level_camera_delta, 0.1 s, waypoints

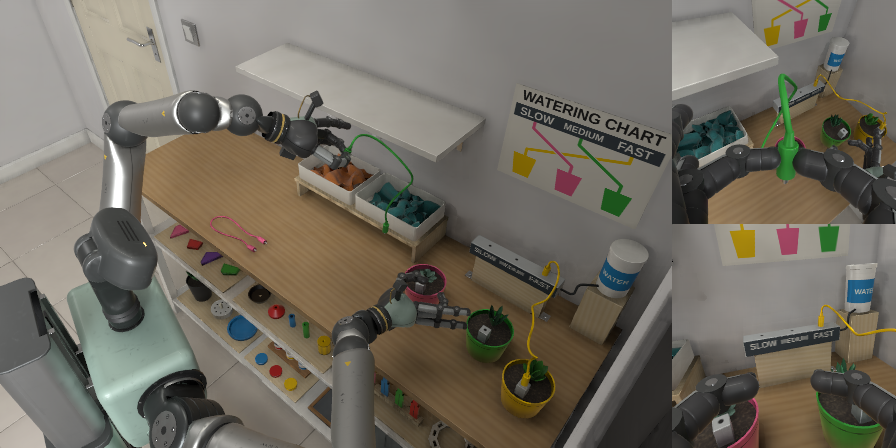R 195 897 762, 82 3 57, 57 0 -82, 37, tips 0 -28 129, 23 103 129, 0 27 130, -23 103 129. L 6 625 896, 84 51 17, 20 0 -98, 7, tips 0 15 129, 23 -77 145, 0 -10 131, -23 -78 145. Base. Camera 1107, -2 68 74, 100 3 0

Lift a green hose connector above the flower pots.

R500500500500500500501t500499501i500500500m500500500r500500500 L500500500500500500493t500490495i500500500m500517488r500500500 B500500500
